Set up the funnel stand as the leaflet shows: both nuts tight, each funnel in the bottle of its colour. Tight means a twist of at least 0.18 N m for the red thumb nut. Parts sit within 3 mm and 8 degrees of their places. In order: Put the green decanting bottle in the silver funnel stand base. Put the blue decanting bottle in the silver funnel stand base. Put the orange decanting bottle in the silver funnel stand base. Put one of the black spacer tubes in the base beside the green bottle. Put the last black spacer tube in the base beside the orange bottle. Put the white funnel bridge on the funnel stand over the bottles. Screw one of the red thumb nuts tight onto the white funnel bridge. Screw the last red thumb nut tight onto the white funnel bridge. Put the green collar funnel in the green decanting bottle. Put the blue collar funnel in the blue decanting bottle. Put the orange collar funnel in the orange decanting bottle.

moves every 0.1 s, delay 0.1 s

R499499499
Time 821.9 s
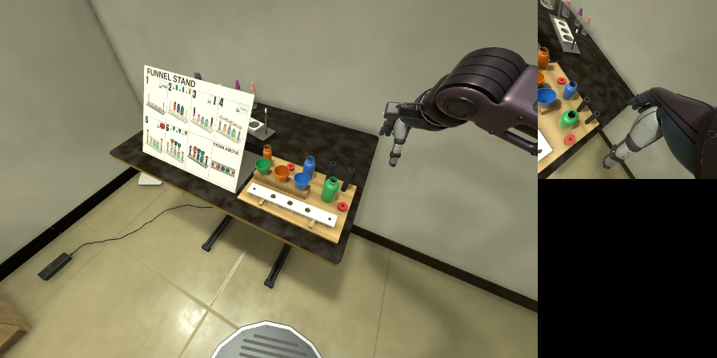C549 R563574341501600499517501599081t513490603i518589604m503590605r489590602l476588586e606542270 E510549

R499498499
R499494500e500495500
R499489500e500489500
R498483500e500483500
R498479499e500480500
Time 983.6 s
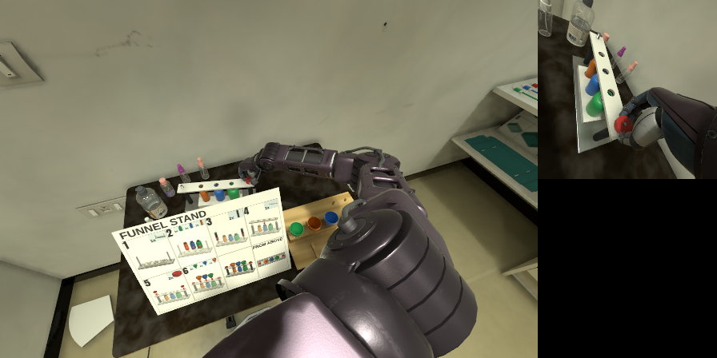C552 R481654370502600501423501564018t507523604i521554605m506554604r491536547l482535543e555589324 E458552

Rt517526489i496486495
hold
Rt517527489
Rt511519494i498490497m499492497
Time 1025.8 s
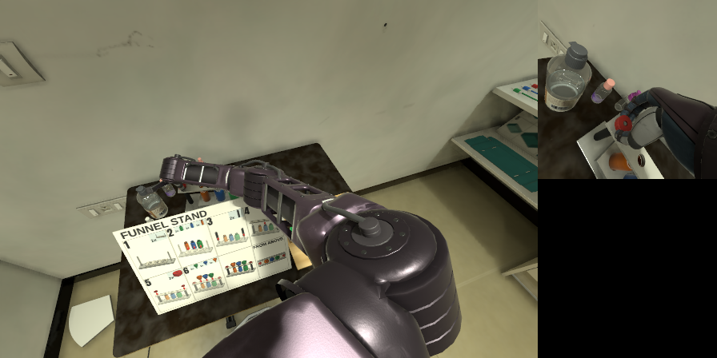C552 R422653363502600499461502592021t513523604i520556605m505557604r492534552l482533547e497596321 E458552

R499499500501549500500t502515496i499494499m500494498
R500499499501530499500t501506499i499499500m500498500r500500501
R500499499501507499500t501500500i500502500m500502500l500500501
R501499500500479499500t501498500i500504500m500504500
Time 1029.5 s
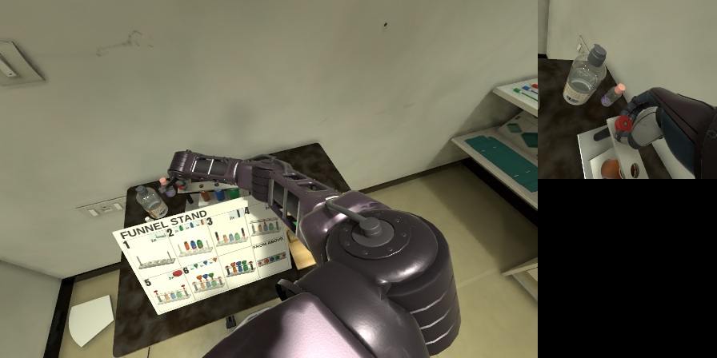C552 R422653363501600500443501582021t512523604i520556605m505557605r492533549l482534544e497595321 E458552

R500499499501554500500t501508498l500501499
R500499500501550499500t501507498i500498499m500498499
R500499499501532499500t500503500i500499500m500499500
R500499498501509499500t501500500i500501500m500501500l500499501
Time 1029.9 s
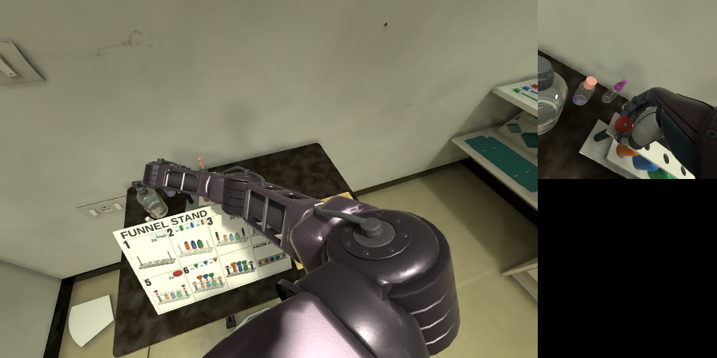C552 R422653364501600499509501600022t511521604i520556605m505557604r492534548l482535543e480591312 E458552

R501499499500481500500t501497500i500503500m500503500
R501500499500459500500t501496500i500505500m500505500e545515524
R502500499500447500500t500496500
R501500498500444500500t501504500i500497501m500496501r500499508l501499506
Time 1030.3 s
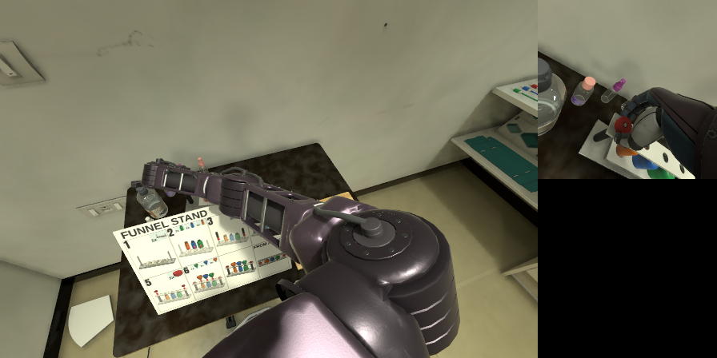C552 R422653364502600500479500598030t512518604i520560605m505561605r492534548l482534544e492595318 E458552

R500500498499444500500i500496500m500496500
R500499498499447500500t501505500i500495500m500495500
R500498499500464501500t500505499m500498499r499501501
R499498499500487502500t500512497i499494498m500496498r500501498l500500499
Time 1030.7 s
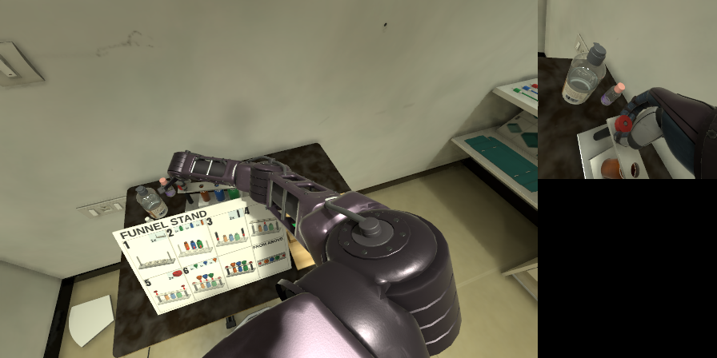C552 R422654363503600500424502565024t513521605i520558605m505558605r492533555l482533549e501594324 E458552

R499499498500516501500t501517495i499491497m500493497r500500497l500500498
R500499498500538500500t501516495i499493498m500495498
R499499498500551500500i499492498m500494498r500500498l501500498e479506486
R499499499501555500500t503514496r500500498l501500498
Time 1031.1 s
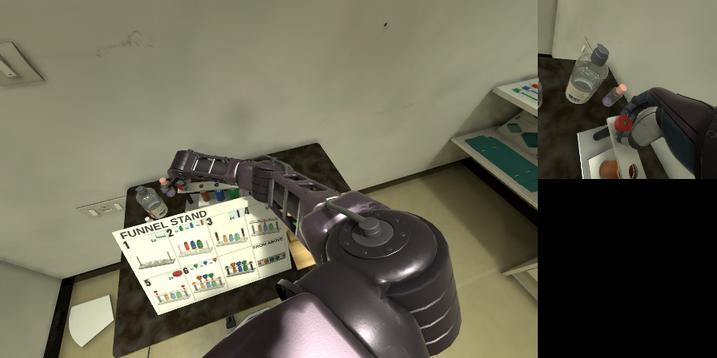C552 R422654363502600500438502579021t512523604i520557605m505556604r492534553l482533548e498596321 E458552

R499498499501554500500r500500498
R499498499501552500500i498493498r500500498l500500498
R499499499501539500500t502507498i499497499m500497499r500500499l500500499
Rt500501500i500501500m500501500r500500501l500500501
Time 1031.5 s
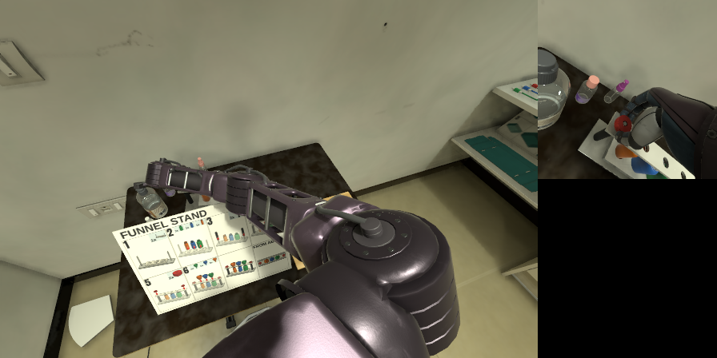C552 R422653364501600499505501600021t511522604i520556605m506556604r492534550l483533545e481592312 E458552

R500498499501492500500t500498500i501503500m500503500
R500498500500466500500t501496500i501504500m500504500
R501499500500450500500i500504500m500504500e549513526
R501500499500443500500m500502500
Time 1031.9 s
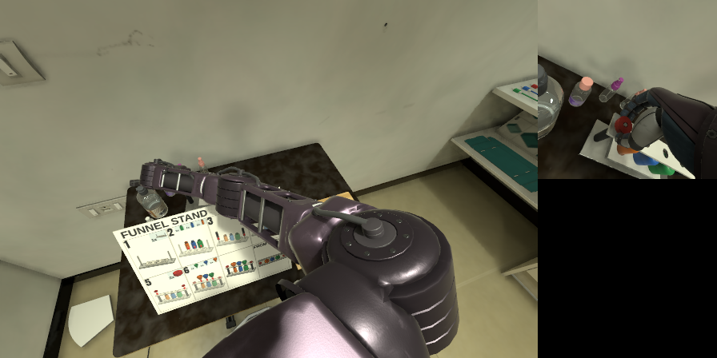C552 R422653364501600499495501600027t511519604i521559605m506559604r492533552l483533546e486594315 E458552

R501500498500443500500t501501500i499496500m500497501r499500504l500500504
R500500497500444500500t501500501i499496501
R500498498500454501500t501501500i500495500m500495500
R500498499500475501500t501512498i499497499m499497499r500501500l500500499
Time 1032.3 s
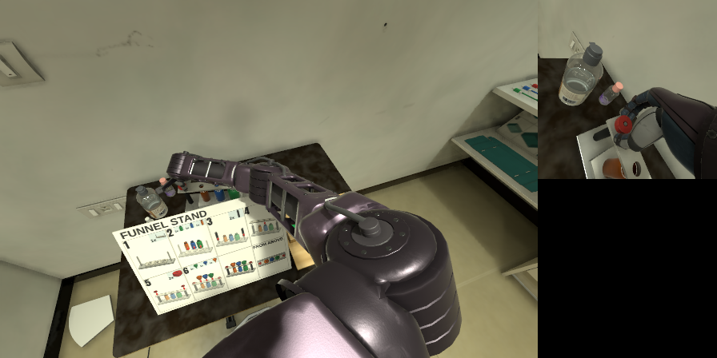C552 R422654363502600500427501568028t512518604i520558605m506558605r491533555l482533550e500595323 E458552

Rt502523493i499491497m499492496r500500498l500500498
Rt504531487i498486495m499488494
Rt504529488r500500498l501500498
Rt504529488i498485495m500486494r500500498
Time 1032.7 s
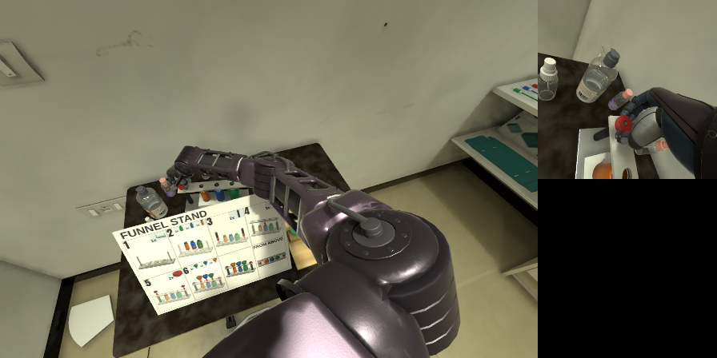C552 R422654363502600501414501551020t512524603i520557605m505556604r491534554l482533549e502593325 E458552

Rr500500498l501500498
R499498499500501500500r500500498l500500498
R499498499500508500500i498485495m500487495r500500498
R499498499501517500500
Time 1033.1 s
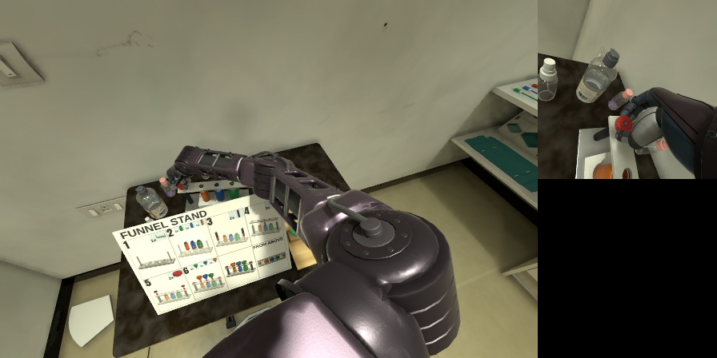C552 R422654363502600500415501552020t512523604i520556605m505555604r492533551l482533546e502593325 E458552

R499498499501523500500r500500498l500501498
R499498499500525500500
R499499500500525500500e490502494
R500499500501525500500r500501499l500501499
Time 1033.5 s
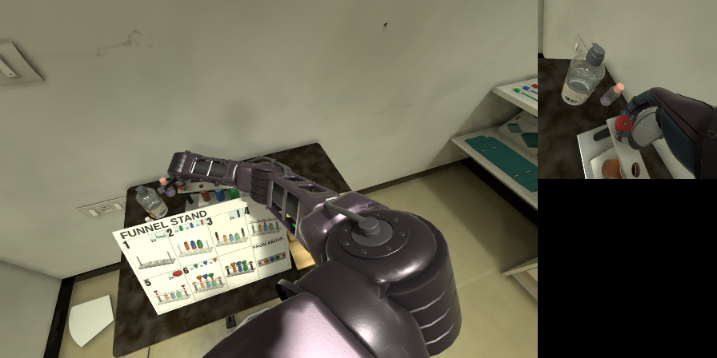C552 R422654363502600500437501578020t511523604i520556605m505555604r492533549l482534544e499595322 E458552

R500499500501525500500
R500499499500525500500
R500499499500526500500
R499499499501525500500t506530487r500501499
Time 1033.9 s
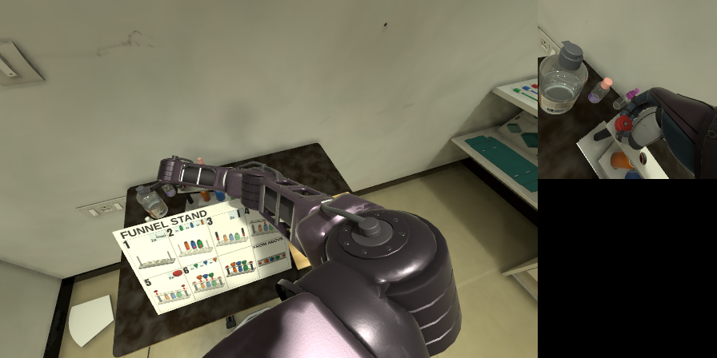C552 R422654363501600499467501594020t511523604i520555605m505555604r492534548l482535543e493596319 E458552

R500498499501525500500
R500498499500525500500
R500498499500525499500
R499499499500524499500
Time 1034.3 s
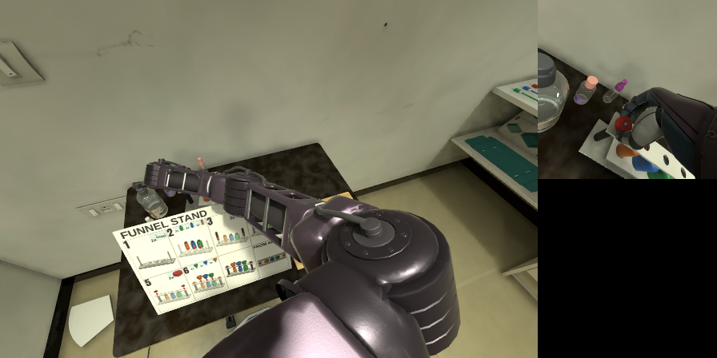C552 R422653363501600499501501600020t511523604i520555605m505556605r492535548l482535543e484594314 E458552

R500498499501517500500
R500498499501508500500
hold
Rt509530487r500501499
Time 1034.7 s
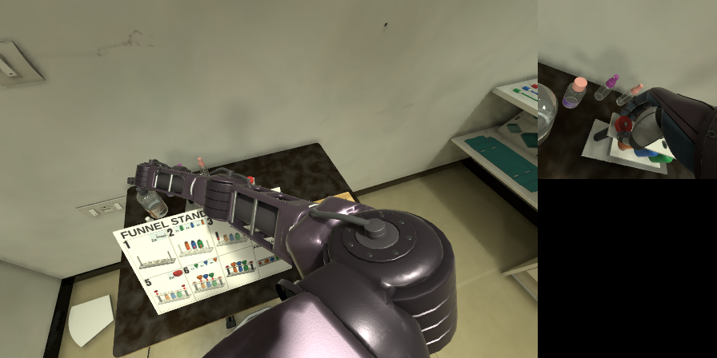C552 R422653363501600499516501599020t509523604i520555605m505556605r492535548l482535543e479591311 E458552

hold
Rt506519494i498491498m499491497
R500499499500499500500t501503500i500498500m500498500r500499500
R500499499500498500500t500498500i500502500m500502500r500499501
R500499499500497500500t500497500i500504500m500504500
R500499498500490500500t501494500i500507500m500507500r500500501l500500501
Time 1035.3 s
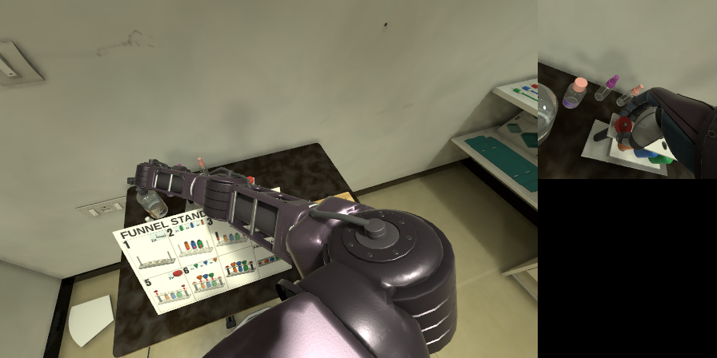C552 R422653364501600499514501599024t509521604i520557605m505557605r492535547l482535543e479591311 E458552

R500499499500471500500t503494500m500505500r500500502l500499503e535513519
R501500499500453500500t503496500i500502500m500502500r500499505
R502500498500444500500t502499500r500500504l501498503
R502500498500443500500t501506500i500495500m500495500r500499505l501499504
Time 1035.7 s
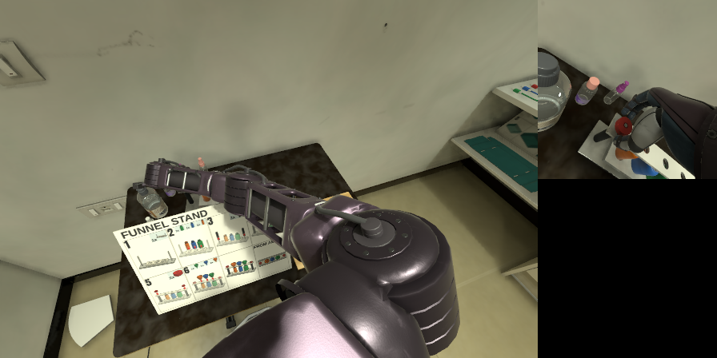C552 R422653363502600500470501595035t511515604i520562605m505563605r492534551l482534546e495596319 E458552

R500499499500445500500t501505500
R500499499499451500500t501511500i500490500m500490500
R500498500500471501500t501505499i499498499m500498499
R500498500t501514496i498493498m500494497r500500499l500500499
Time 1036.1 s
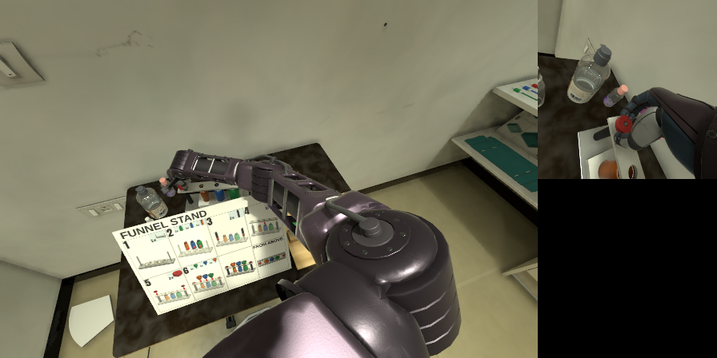C552 R422654363503600501416502554023t513521605i521557606m505557606r492534555l482533549e501593325 E458552

Rt501526490i498488496m499490495r500500497l500500498
Rt502529488i498485495m499487495
Rt502529488i498484495m500486495r500500498l501500498
Rt503529488i498484495r500500498l501501498
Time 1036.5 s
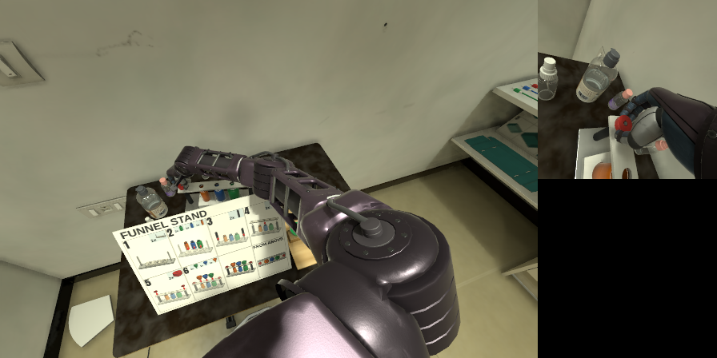C552 R422654363502600501414501551020t513523604i520556605m505555605r492534552l483533547e502593325 E458552

Rm500486494r500500498
R499498499500506500500t503530487r500500498l500500498
R499498499500515500500
R500498499500522500500r500500498l500500498
R500498500500525500500e495503496
